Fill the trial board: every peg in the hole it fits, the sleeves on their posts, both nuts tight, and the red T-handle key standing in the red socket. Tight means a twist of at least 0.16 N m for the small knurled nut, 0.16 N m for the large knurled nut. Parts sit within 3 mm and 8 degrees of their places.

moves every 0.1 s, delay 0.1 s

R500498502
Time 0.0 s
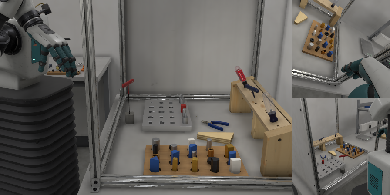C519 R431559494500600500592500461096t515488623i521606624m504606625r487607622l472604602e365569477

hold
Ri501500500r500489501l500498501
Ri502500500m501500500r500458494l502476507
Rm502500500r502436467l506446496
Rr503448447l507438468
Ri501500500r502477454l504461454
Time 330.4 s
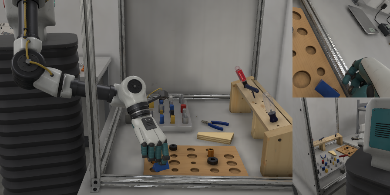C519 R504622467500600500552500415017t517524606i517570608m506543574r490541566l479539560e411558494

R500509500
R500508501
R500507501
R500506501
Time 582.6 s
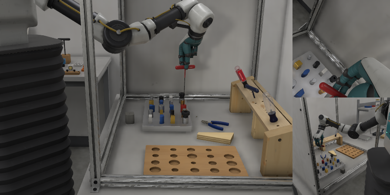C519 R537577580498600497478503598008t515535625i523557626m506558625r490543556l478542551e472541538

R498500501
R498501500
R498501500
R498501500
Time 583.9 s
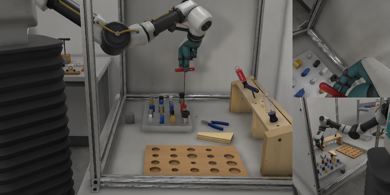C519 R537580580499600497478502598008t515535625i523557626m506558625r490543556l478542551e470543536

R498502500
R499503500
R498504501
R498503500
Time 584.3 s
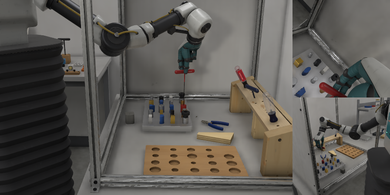C519 R537582580499600498479502598008t515535625i523557626m506558625r490543556l478542551e470543536

R498503500
hold
hold
hold
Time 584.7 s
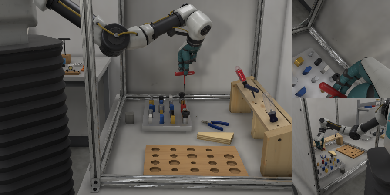C519 R537583580499600497479502598008t515535625i523557626m506558625r490543556l478542551e470544536

R498499500
R498500500
R498501500
R499501500
hold
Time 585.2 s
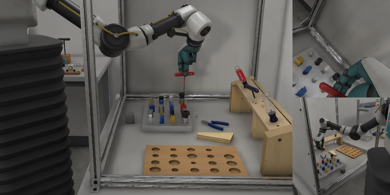C519 R537584580499600497479502598008t515535625i523557626m506558625r490543556l478542551e470544536

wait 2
R498500501
hold
R498501500
hold
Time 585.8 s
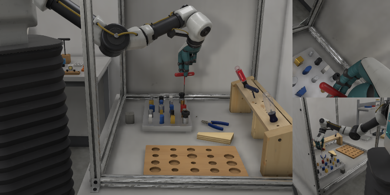C519 R537584580500600498479502598008t515535625i523557626m506558625r490543556l478542551e470544537

hold
Rt502509497i500495498m499496498
Rt501503499i500498499m500499499
R498501500t500499500i500501500m500501500
R498501500t500497500i500504500m500503500
Rt500495500i500505500m500505500
Rt500484499i499517499m500516500r500498504l500499504
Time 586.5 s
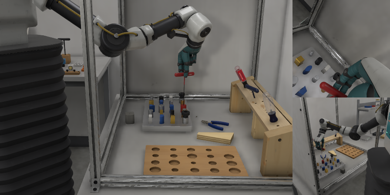C519 R537585580499600497479502598012t515533625i524559626m506560625r490543556l478542551e469544537

Ri499517499m500516500r500499503l500499503
Rt500489500i500513500r500498507l501498506
Rr500499504l500500503
Rr500500504l500500503
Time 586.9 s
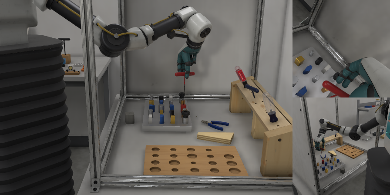C519 R536585580499600497479502598043t515518624i523576625m506576625r490541561l479540555e469544537

Rr500500502l500500502
Rr500500502
Ri500499500
Rr500500502l500500501
Rr500499501
Rr500499501
Rl501499501
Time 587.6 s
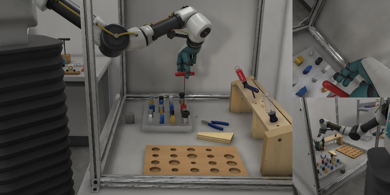C519 R537585580499600497479502598044t515517625i524576626m506577625r490540566l478540559e469544537

R498497500
R498492500
R498486500
R499479500
R498474500
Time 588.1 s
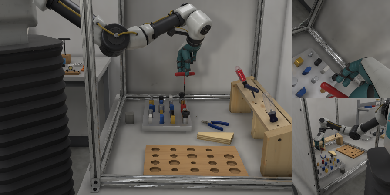C519 R537580580499600498479502598044t515517625i524576626m506577625r490540566l479539559e470543536

R493472502
R485474504501500500500
R474483508
R465492510501500500500
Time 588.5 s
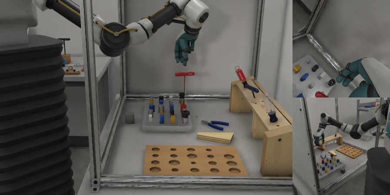C519 R531571582500600498479502598044t515517625i524576626m506577625r490540566l479539559e469544531

R462498512502499500500
R463499511
R465500510501500500500
R465501509
